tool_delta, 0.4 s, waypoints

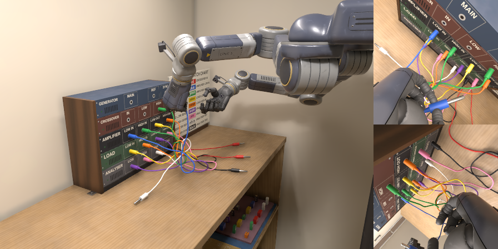R 60 238 1142, -63 -25 -73, -29 95 -8, 12, tips 17 28 107, 17 66 108, 7 44 74, -10 41 66, -21 39 59. L -18 219 988, 33 51 79, 67 -72 19, 2, tips 18 -34 106, 18 -57 108, 7 -45 63, -10 -43 56, -22 -42 51. Base. Camera 1311, 0 28 96, 100 1 0

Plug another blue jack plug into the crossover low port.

R500500500500500500501t500500499i500500500m500500500r500500500l500500500 L537449537510526452498t501493497i501507497m500500499r500500500l500500500
